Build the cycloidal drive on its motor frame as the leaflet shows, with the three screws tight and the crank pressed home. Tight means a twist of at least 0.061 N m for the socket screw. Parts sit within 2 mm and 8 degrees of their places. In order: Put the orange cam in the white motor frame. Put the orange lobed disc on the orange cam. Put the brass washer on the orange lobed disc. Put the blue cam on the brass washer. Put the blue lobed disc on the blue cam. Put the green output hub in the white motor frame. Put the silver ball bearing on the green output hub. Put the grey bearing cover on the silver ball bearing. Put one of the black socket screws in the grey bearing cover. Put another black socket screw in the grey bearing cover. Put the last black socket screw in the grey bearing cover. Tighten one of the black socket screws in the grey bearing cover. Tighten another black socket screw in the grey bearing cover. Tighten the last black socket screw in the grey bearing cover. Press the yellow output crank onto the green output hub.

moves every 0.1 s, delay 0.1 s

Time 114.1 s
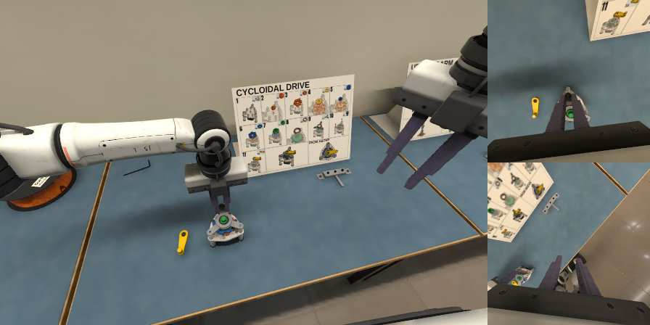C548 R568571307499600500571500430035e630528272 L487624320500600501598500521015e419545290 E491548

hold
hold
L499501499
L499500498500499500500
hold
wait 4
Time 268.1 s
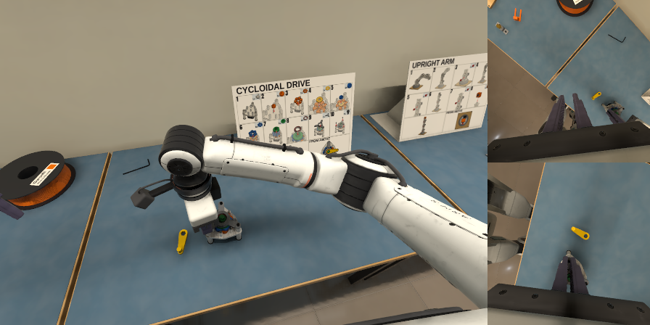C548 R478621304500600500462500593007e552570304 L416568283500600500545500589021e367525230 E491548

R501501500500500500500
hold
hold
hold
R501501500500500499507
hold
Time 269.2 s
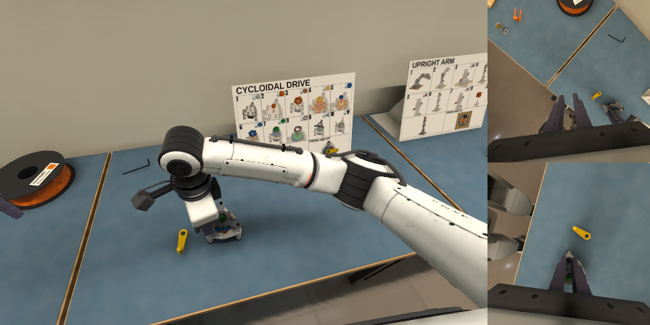C548 R478621304501600500449500586014e552570304 L416568283499600500545500589021e367525231 E491548

R500496500500442500500
R499496500500441500500e503483507
R500497500500441500500e503483507
R500498500500441500500e502486506
R499499500500441500500e501488505
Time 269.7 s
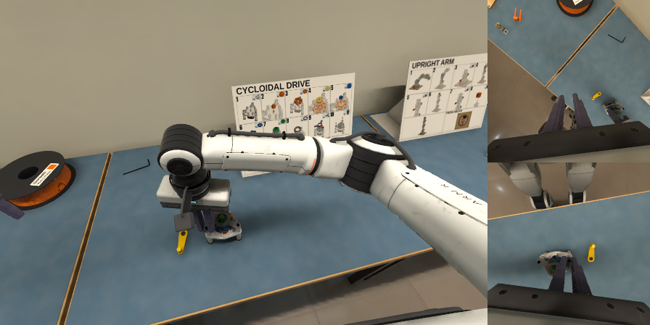C548 R479620305500600501400500495014e553563307 L416568283499600500545500589021e367525231 E491548

R499499500500441500500e501488504
R500500500500441500500e501489503
R500501500500442500500e501490503
R500501500500442500500
R500500500500441500500
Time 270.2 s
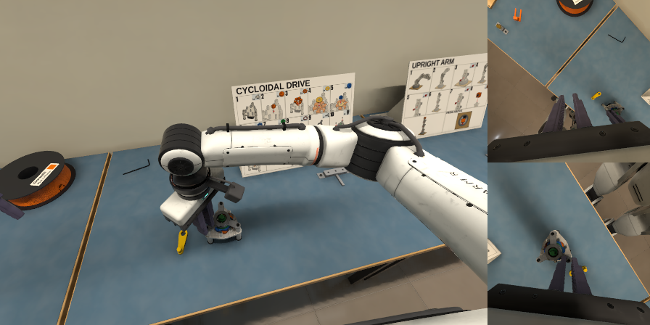C548 R479620305499600501460500409014e554556310 L416568283499600500545500589021e367525230 E491548

R501499500500441500500
R501499500500441500500
R500500500500441500500
R500501500500441500500e499490502
R500500500500442500500
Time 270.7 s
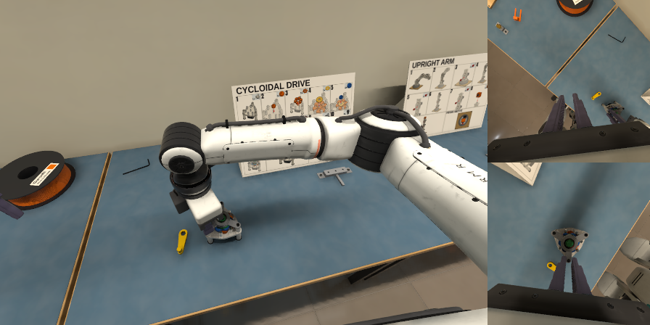C548 R478620306499600499564500423014e554552311 L416568283499600500545500589021e367525230 E491548

R500500500501442500500
R500500500500441500500
R500499500500441500500
R500499500500441501500
R500500500500441501500e500492501
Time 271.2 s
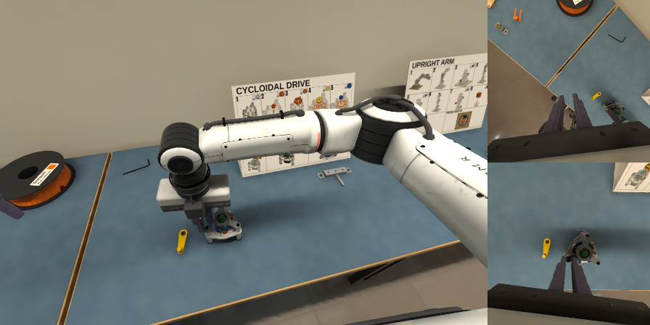C548 R478620305500600499597500523014e553548311 L416568283499600500545500589021e367525230 E491548

R499502500500441500500e498492501
R499503500500441500500e498495501
R500504500500442500500e499496501
R500502500500455500500e500497500
R500501499500478500500
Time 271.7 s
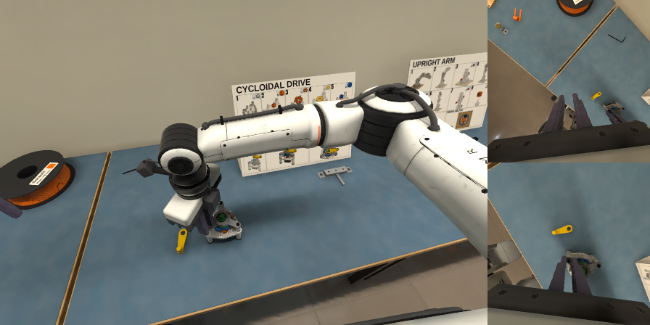C548 R478621305501600499526500597014e553544312 L416568283500600500545500589021e367525231 E491548

hold
hold
R500500500500500500500
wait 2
R500500501500500500495
hold
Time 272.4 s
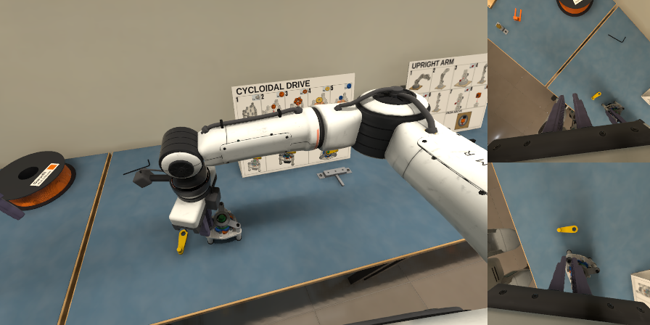C548 R478622304501600499515500599014e552545312 L416569283499600500545500589021e367525230 E491548

R500500501500500500495
hold
R501500500500500500497
hold
hold
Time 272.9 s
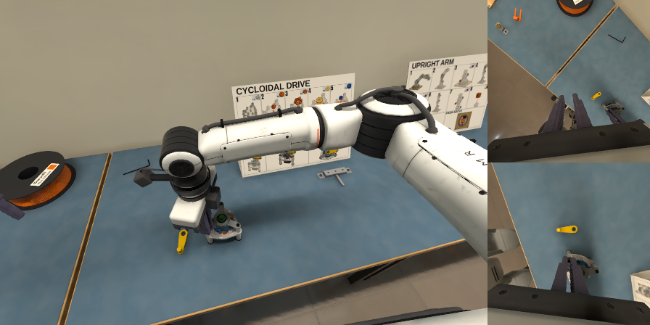C548 R478622305501600499515500599008e553545312 L416569283499600500545500589021e367525230 E491548

hold
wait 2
R500500500500512500500
R500500500500534500500
R500500500500550500500
R500500500500554500500
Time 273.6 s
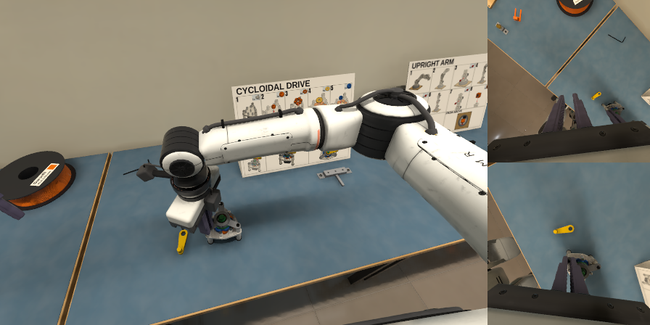C548 R478622305501600499537501593007e553546312 L416569283499600500545500589021e367525230 E491548

R500500501500554500500e500503500
R500500501500555500500e500502500
R500500500500555500500
R500500500500554500500
R499500500500554500500
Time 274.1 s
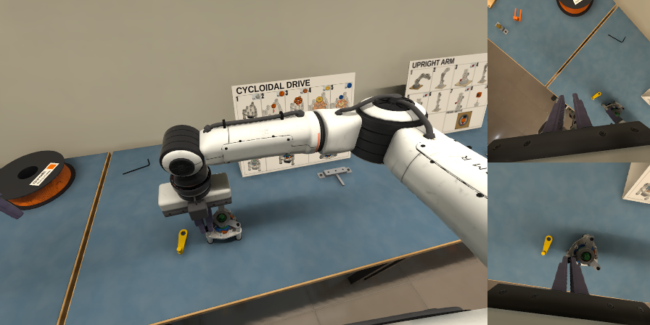C548 R478621305500600499597501526007e553548311 L416568283500600500545500589021e367525231 E491548

R499500501500555500500
R499500501500555500500e499505499
R499500501500554500500e499504499
R500500501500554500500e500506498
R500500501500555500500e500508498
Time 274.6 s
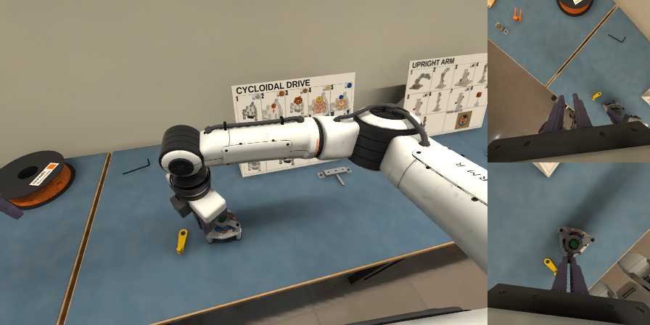C548 R478621306499600500565501424007e553552311 L416568283499600500545500589021e367525231 E491548

R500500501500555500500e500508498
R500501500500555500500e500508498
R501501501500554500500
R501501501500554500500
R501500501499555500500
